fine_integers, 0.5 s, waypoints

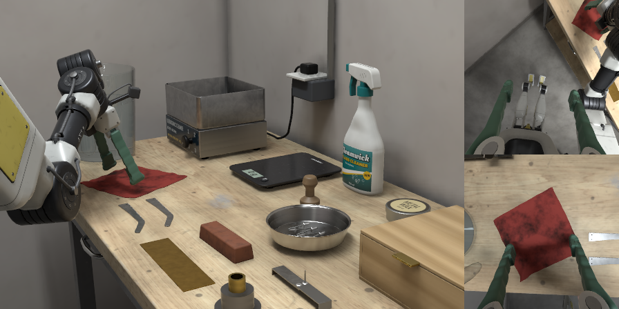R 699 -238 937, 26 -19 -95, -58 -81 0, 119. L 433 -27 1208, 0 0 -100, 0 -100 0, 124. Camera -558 -918 1392, 91 30 -29, 31 -95 -3
69856,-23826,93687,28616,-9241,4647,11946,43284,-2731,120824,-31415,-7,-4,12400

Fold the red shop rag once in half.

71998,-24494,94111,29959,-4132,3996,7946,43296,-2771,120785,-31408,-10,0,12400
